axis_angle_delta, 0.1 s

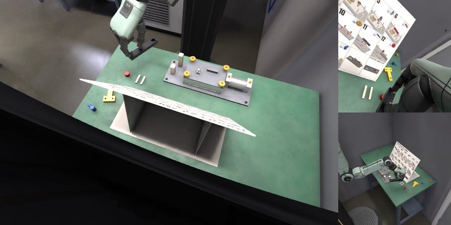R 529 -144 960, -8 -11 -99, 91 -41 -3, 19, tips 20 31 149, 21 83 151, 8 54 76, -14 51 67. Base. Camera 914 135 1405, -37 -14 -92, -33 94 -1

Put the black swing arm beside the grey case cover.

position: -0.4 2.0 0.0; rotation: 0.03 0.03 -1.00 7.1; gripper: 0.4; thumb: 0.1 2.3 -0.6; index: 0.3 -2.5 -0.8; middle: 0.0 -0.1 0.1; ring: 0.0 -0.1 0.1
base: 0.0 0.0 0.0
